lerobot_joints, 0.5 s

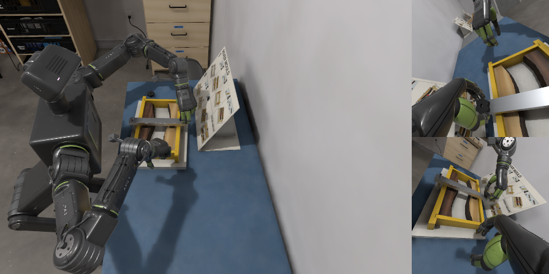R joints 144 73 -118 138 109 -60 15, 320 -180 126, 0 0 -100, 65 76 0, 49, tips 15 15 125, 24 79 125, 7 79 125, -10 40 66, -21 39 59. L joints 105 34 -91 95 118 -62 -25, 461 29 111, 0 0 -100, -12 99 0, 29, tips 16 -24 124, 24 -69 125, 6 -68 126, -10 -43 56, -22 -42 51. Torso joints 281. Base. Camera 334 -766 946, 18 61 -77, 97 -24 4
{"right_j1.pos": 144.3, "right_j2.pos": 72.9, "right_j3.pos": -118.0, "right_j4.pos": 137.8, "right_j5.pos": 108.6, "right_j6.pos": -59.8, "right_j7.pos": 15.3, "right_grip.pos": 51, "right_thumb_x.pos": 15.4, "right_thumb_y.pos": 14.9, "right_thumb_z.pos": 124.5, "right_index_x.pos": 23.7, "right_index_y.pos": 78.6, "right_index_z.pos": 125.1, "right_middle_x.pos": 6.8, "right_middle_y.pos": 78.5, "right_middle_z.pos": 125.0, "right_ring_x.pos": -9.8, "right_ring_y.pos": 40.1, "right_ring_z.pos": 66.1, "right_little_x.pos": -20.9, "right_little_y.pos": 39.2, "right_little_z.pos": 59.4, "left_j1.pos": 105.3, "left_j2.pos": 34.1, "left_j3.pos": -91.4, "left_j4.pos": 94.7, "left_j5.pos": 117.9, "left_j6.pos": -61.9, "left_j7.pos": -25.1, "left_grip.pos": 31, "left_thumb_x.pos": 15.9, "left_thumb_y.pos": -24.4, "left_thumb_z.pos": 124.3, "left_index_x.pos": 23.7, "left_index_y.pos": -69.1, "left_index_z.pos": 125.3, "left_middle_x.pos": 5.9, "left_middle_y.pos": -68.4, "left_middle_z.pos": 125.7, "left_ring_x.pos": -9.8, "left_ring_y.pos": -42.7, "left_ring_z.pos": 55.9, "left_little_x.pos": -22.0, "left_little_y.pos": -42.1, "left_little_z.pos": 50.8, "t1.pos": 281.3, "forward.pos": 0.0, "left.pos": 0.0, "turn_left.pos": 0.0}

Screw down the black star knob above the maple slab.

{"right_j1.pos": 144.2, "right_j2.pos": 72.9, "right_j3.pos": -118.1, "right_j4.pos": 137.8, "right_j5.pos": 108.6, "right_j6.pos": -59.7, "right_j7.pos": 15.4, "right_grip.pos": 51, "right_thumb_x.pos": 15.5, "right_thumb_y.pos": 15.0, "right_thumb_z.pos": 124.5, "right_index_x.pos": 23.4, "right_index_y.pos": 79.0, "right_index_z.pos": 124.8, "right_middle_x.pos": 6.8, "right_middle_y.pos": 78.4, "right_middle_z.pos": 125.0, "right_ring_x.pos": -9.8, "right_ring_y.pos": 40.0, "right_ring_z.pos": 66.2, "right_little_x.pos": -20.6, "right_little_y.pos": 39.2, "right_little_z.pos": 59.5, "left_j1.pos": 97.8, "left_j2.pos": 16.5, "left_j3.pos": -82.5, "left_j4.pos": 64.7, "left_j5.pos": 130.4, "left_j6.pos": -99.9, "left_j7.pos": -83.3, "left_grip.pos": 15, "left_thumb_x.pos": 15.0, "left_thumb_y.pos": -40.4, "left_thumb_z.pos": 120.3, "left_index_x.pos": 22.8, "left_index_y.pos": -60.2, "left_index_z.pos": 123.3, "left_middle_x.pos": 5.9, "left_middle_y.pos": -58.4, "left_middle_z.pos": 122.7, "left_ring_x.pos": -10.0, "left_ring_y.pos": -42.1, "left_ring_z.pos": 56.4, "left_little_x.pos": -21.6, "left_little_y.pos": -42.2, "left_little_z.pos": 50.9, "t1.pos": 281.4, "forward.pos": 0.1, "left.pos": 0.1, "turn_left.pos": 0.0}
